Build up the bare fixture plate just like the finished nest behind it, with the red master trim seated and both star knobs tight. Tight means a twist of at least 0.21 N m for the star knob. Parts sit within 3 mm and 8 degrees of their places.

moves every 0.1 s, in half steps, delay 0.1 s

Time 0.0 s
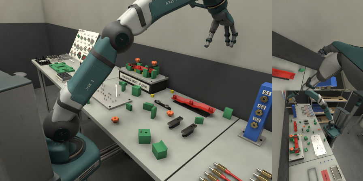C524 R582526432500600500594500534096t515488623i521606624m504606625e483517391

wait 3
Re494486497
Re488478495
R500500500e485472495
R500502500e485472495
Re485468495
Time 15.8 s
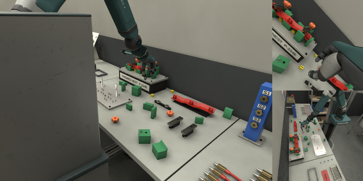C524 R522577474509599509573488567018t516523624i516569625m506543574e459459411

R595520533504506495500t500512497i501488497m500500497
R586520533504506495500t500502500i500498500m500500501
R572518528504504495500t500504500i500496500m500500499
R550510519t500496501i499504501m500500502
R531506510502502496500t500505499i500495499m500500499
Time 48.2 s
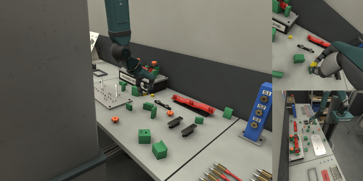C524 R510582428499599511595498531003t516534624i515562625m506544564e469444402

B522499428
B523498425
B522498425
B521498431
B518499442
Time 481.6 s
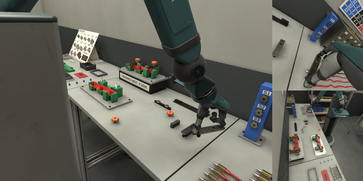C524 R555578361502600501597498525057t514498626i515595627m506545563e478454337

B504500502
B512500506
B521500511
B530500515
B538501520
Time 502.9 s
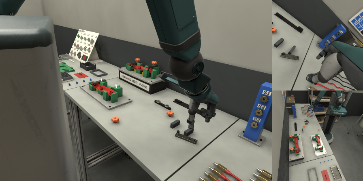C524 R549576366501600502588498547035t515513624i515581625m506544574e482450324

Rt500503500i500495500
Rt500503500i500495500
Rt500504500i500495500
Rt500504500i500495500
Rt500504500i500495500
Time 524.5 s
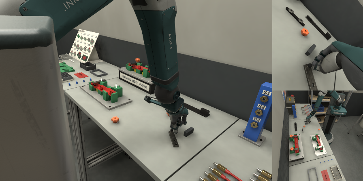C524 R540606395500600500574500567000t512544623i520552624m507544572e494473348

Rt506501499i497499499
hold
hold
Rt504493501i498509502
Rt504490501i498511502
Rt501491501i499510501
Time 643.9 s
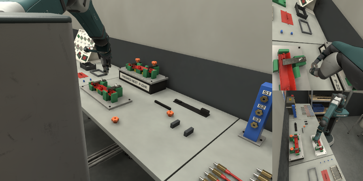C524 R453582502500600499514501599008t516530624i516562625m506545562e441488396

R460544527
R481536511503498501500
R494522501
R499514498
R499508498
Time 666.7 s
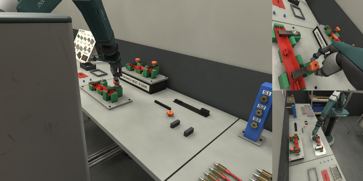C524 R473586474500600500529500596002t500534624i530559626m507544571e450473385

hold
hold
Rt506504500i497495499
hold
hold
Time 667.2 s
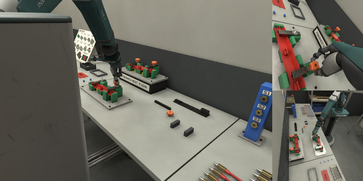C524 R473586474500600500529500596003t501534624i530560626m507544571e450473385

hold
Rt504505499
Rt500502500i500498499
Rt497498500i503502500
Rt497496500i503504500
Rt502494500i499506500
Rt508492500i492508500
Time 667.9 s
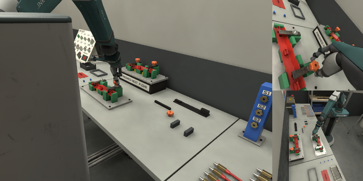C524 R473586474500600500529500596009t498530624i532564626m507544571e450473385

Rt514492500i486507500
Rt514494500i487505500
Rt500501500i500499500m500500501
Rt504499500i497501499m500499503
Rt503499500i496501499
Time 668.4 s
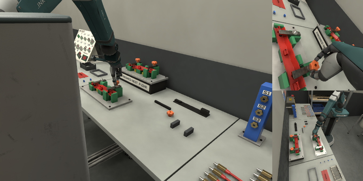C524 R473586474500600500529500596018t510524624i521570626m507544572e450473385

Rt506500500i495500500
R499500498i498499500
Rt501501500
hold
R500500500
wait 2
Rt500505500i500496500
hold
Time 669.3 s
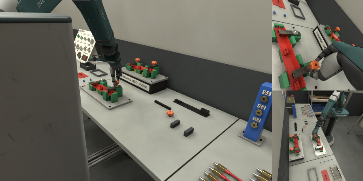C524 R473586474500600500529500596017t515525624i516570625m507543574e450472385

Ri500499500
Rt500501500i500498500
Rt500505499i500494499m500500498
Rt500506498i501493498m500500497
Rt500507498i501492498m500500497
Rm500500497
Rm500500497
Rm500500497
Rm500500497
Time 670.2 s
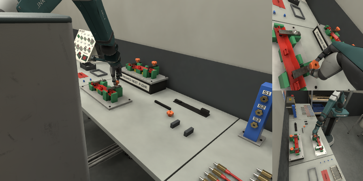C524 R473586474500600500529500596013t516527624i515568625m507544568e450472385

hold
Rm500500497
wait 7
Rt500503499i500497499m500500501
Rt500496500i500504500m500500502
Rt498495500i502505500m500500503
Rt492497500i508503500m500500503
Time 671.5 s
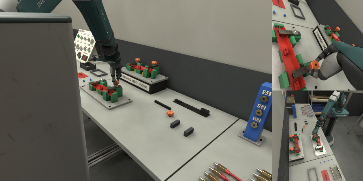C524 R473586474500600500529500596016t516525624i515570625m507543566e450472385

Rt486502500i514498500m500500503
Rt484507500i516493500
Rt489509500i511492500m500500502
Rt497509500i503492500
Rt503510500i496491499
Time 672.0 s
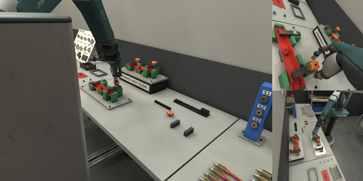C524 R473586474500600500529500596007t498531624i533564625m507543570e450472385

Rt507509499i494491498m500500501
Rt507505500
Rt507503500i496496499
Rt508502500i495497499m500500501
Rt509502499i493497498
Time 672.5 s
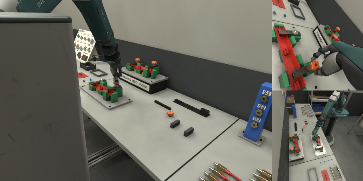C524 R473586474500600500529500596003t501534624i530561625m507543571e450472385

Rt511502499i493497498
Rt512503498i492496498
Rt512505498i492495498
Rt511506498i493494498
Rt509507498
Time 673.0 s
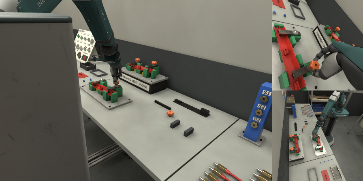C524 R473586474500600500529500596012t511528624i518567625m507543572e450473385

Rt505499500i497502500
Rt503496500i498505500
Rt501495500i499505500
Rt495496500i504503500
Rt488500500i512499500
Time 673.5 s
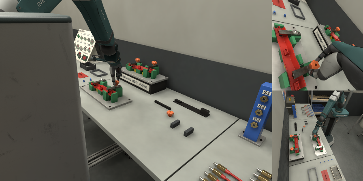C524 R473586474500600500529500596019t517524624i514572625m507543572e450472385

Rt482506500i517494500
Rt484509500i515492500
Rt492509500i507492500
Rt501510499i499491499
Rt507510499i495491498
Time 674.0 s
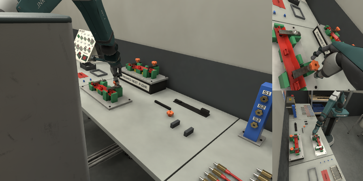C524 R473586474500600500529500596007t497531625i533564625m507543572e450472385

Rt508506500i495493499
Ri496496499
Rt507502500i495496499
Rt508502499i494497498
Rt510502499i493497498
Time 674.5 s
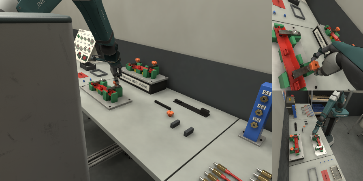C524 R473586474500600500529500596005t502533624i528562626m507543572e450472385

Rt511503499i492497498
Rt512504498i492496498
Rt512505498i493495498
Rt510507498i495494498
Rt506499500i496501500
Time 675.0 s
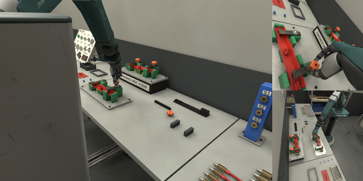C524 R473586474500600500529500596012t513528624i517567625m507543572e450472385

Rt504497500i498503500
Rt503495500i499505500
Rt498496500i502504500
Rt490498500i508501500
Rt483504500i515496500
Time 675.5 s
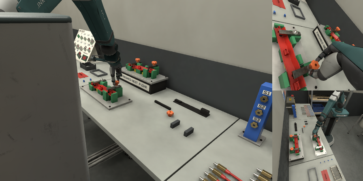C524 R473586474500600500529500596019t514523624i517572625m507543572e450472385

Rt482508500i516492500
Rt489509500i511492500
Rt498509499i502492499
Rt505510499i496491498
Rt507509499i494491498
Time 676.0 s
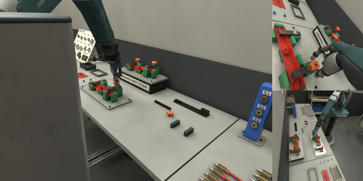C524 R473586474500600500529500596004t498533624i532562625m507543572e450472385

Rt507504500i496495499
Rt507503500i496496499
Rt509502500i495497499
Rt510502499i494497498
Rt511502499i492497498
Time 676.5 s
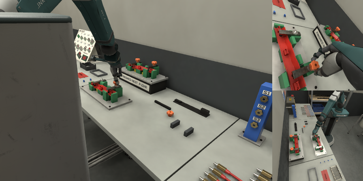C524 R473586474500600500529500596005t502533624i528563625m507543572e450472385

Rt512503498i492496498
Rt512505498i492495498
Rt511506498i494494498
hold
Rt505498500i498502500
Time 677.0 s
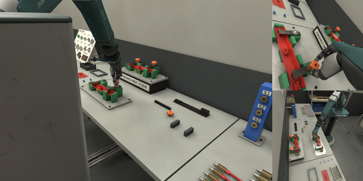C524 R473586474500600500529500596012t514528624i516567625m507543572e450472385

Rt503495500i499505500
Rt500495500i499505500
Rt493497500i505503500
Rt486502500i513499500
Rt482507500i517494500
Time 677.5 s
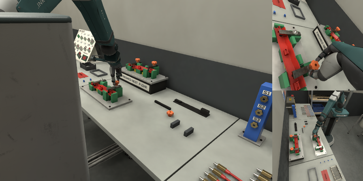C524 R473586474500600500529500596019t511523624i520572625m507543572e450472385

Rt486509500i513491500
Rt494509500i505491500
Rt502509500i498491499
Rt507509499i495491498
Rt508505500i496494499
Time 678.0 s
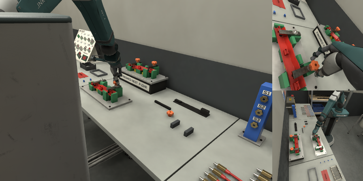C524 R473586474500600500529500596002t499534624i531561625m507543572e450472385

Ri496496499
R500500500t508502500i495497499
Rt509502499i494497498
Rt511502499i493497498
Rt511503498i492497498
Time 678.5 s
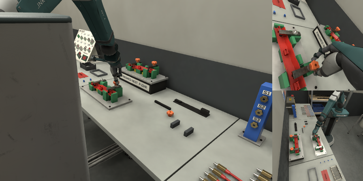C524 R473586474500600500529500596006t503532624i527563625m507543572e450473385

Rt512504498i492496498
Rt511506498i493495498
Rt509507498
Rt506499500i497501500
Rt504496500i498504500
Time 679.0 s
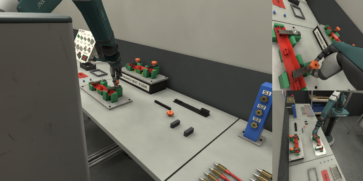C524 R473587474500600500529500596012t515528624i516567625m507543572e450473385

Rt502495500i498505500
Rt497496500i503504500
Rt489499500i510501500
Rt483505500i516495500
Rt483508500i516492500
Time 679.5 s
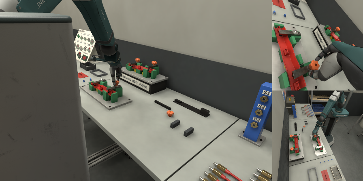C524 R473586474500600500529500596019t511523624i521572625m507543572e450472385

Rt490509500i509491500
Rt499509499i501492499
Rt506510499i495491498
Rt507509499i494492498
Rt507504500i496495499
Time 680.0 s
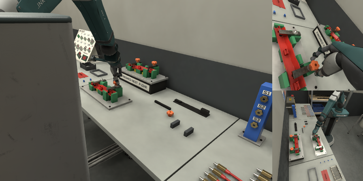C524 R473586474500600500529500596002t500535624i531560625m507543572e450473385

R500500500t507503500i495496499
Rt509502500i495497499
Rt510502499i493497498
Rt511503499i492497498
Rt512504498i492496498
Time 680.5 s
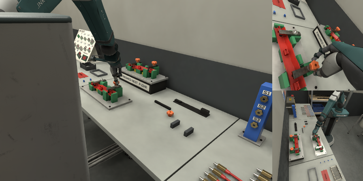C524 R473586474500600500529500596007t505531624i526564625m507543572e450473385

Rt511505498i492495498
Rt510506498
Rt508507498i497493499
Rt504497500i498503500
Rt503495500i499506500
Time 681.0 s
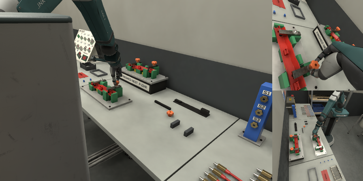C524 R473586474500600500529500596013t516527624i515568625m507543572e450473385

Rt499495500i500505500
Rt492497500i507502500
Rt485502500i514497500
Rt482507500i517493500
Rt487509500i512492500
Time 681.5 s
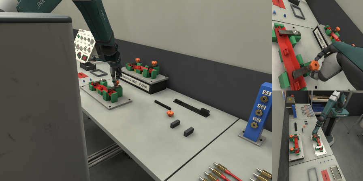C524 R473586474500600500529500596018t506524624i525570625m507543572e450473385

Rt496510500i504492500
Rt504510500i497491499
Rt507510499i494491498
Rt507505500i495494499
Rt507503500i496496499
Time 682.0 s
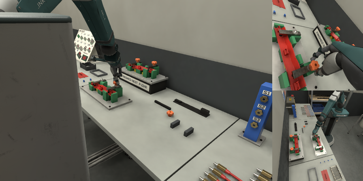C524 R473586474500600500529500596002t500535624i531561625m507543572e450473385

Rt508502499i495496498
Rt510502499i494497498
Rt511503499i493497498
Rt512504498i492497498
Rt512505498i492496498
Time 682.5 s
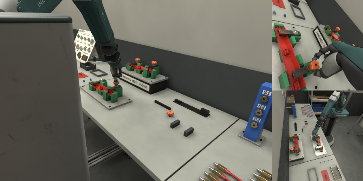C524 R473587474500600500529500596009t506530624i524565625m507543572e450473385

Rt511506498i493494498
hold
Rt504498500i497502500
Rt503495500i498505500
Rt502495500i499505500
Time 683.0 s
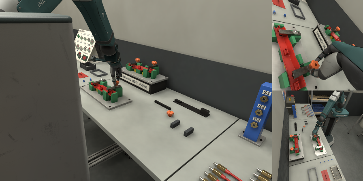C524 R473587474500600500529500596014t516527624i515568625m507543572e450473385

Rt496497500i504503500
Rt488501500i512499500
Rt482506500i517494500
Rt484508500i515492500
Rt492509500i507492500
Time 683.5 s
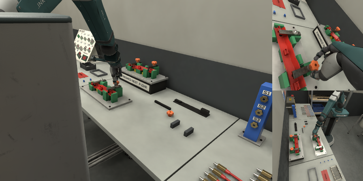C524 R473586474500600500529500596015t503526625i529569625m507543572e450473385

Rt501509499i499492499
Rt506510499i494491498
Rt508506500
Ri496495499
Rt508503500i496496499
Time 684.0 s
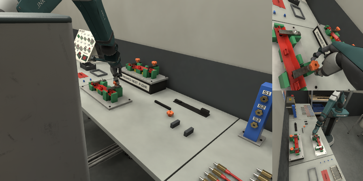C524 R473586474500600500529500596003t500534624i530561625m507543572e450473385

Rt508503499i494497498
Rt510502499i493497498
Rt511503498i492497498
Rt512504498i492496498
Rt512505498i493495498
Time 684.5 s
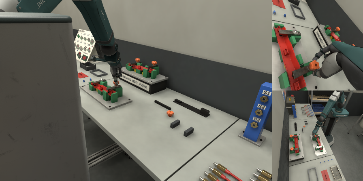C524 R473587474500600500529500596010t508530624i522566625m507543572e450473385

Ri495494498
Rt505499500i496501500
Rt504497500i498503500
Rt503495500i499505500
Rt499496500i502504500
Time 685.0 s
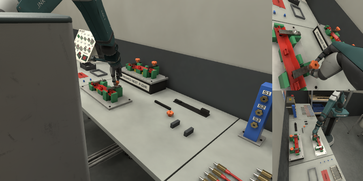C524 R473586474500600500529500596016t517525624i515570625m507543572e450473385

Rt490498500i508502500
Rt483504500i515496500
Rt482508500i516492500
Rt489509500i511491500
Rt498509500i502492500
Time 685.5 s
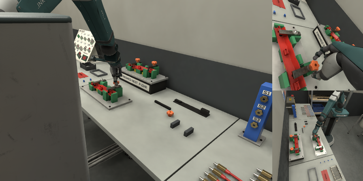C524 R473586474500600500529500596012t499528625i531567625m507543572e450473385

Rt505510500i496491499
Rt507509499i494491498
Rt507505500i496495499
Rt508503499i496496498
Rt509503499i495497498
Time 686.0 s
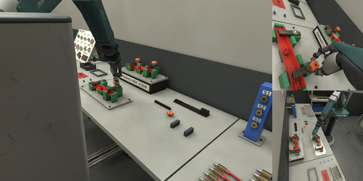C524 R473586474500600500529500596003t500534624i530561625m507543572e450473385

Rt510503499i493497498
Rt511503499i492497499
Rt512504498i492496498
Rt511505498i492495498
Rt510506498i494494498
